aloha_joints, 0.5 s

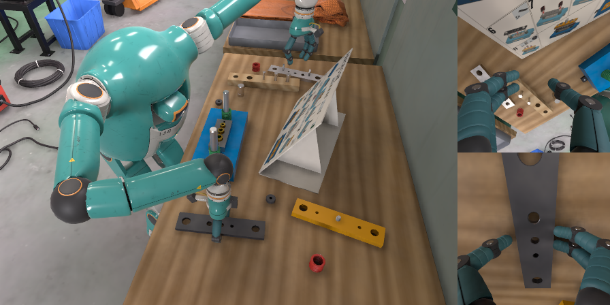R joints 95 68 -68 106 88 -87 -58, 500 -213 4, 2 -1 -100, -45 89 -2, 59, tips 0 -41 133, 12 35 133, -12 35 133. L joints 126 104 -79 110 -67 104 -74, 406 381 214, 0 0 -100, -36 -93 0, 45, tips 0 31 145, 12 -30 146, -12 -31 146. Torso joints 406. Base. Camera 801 -592 784, -41 57 -71, 82 57 -1
[2.202, 1.815, -1.377, 1.926, -1.163, 1.808, -1.298, 0.36, 0.000, 0.031, 0.145, 0.012, -0.030, 0.146, -0.012, -0.031, 0.146, 1.650, 1.192, -1.184, 1.854, 1.538, -1.522, -1.004, 0.47, 0.000, -0.041, 0.133, 0.012, 0.035, 0.133, -0.012, 0.035, 0.133, 0.406, 0.000, 0.000, 0.000]

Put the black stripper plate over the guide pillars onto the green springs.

[2.205, 1.811, -1.375, 1.922, -1.163, 1.811, -1.298, 0.36, 0.000, 0.031, 0.145, 0.012, -0.030, 0.146, -0.012, -0.031, 0.146, 1.633, 1.186, -1.189, 1.847, 1.539, -1.502, -1.015, 0.39, 0.000, -0.030, 0.131, 0.012, 0.032, 0.134, -0.012, 0.032, 0.134, 0.405, 0.000, 0.000, 0.000]
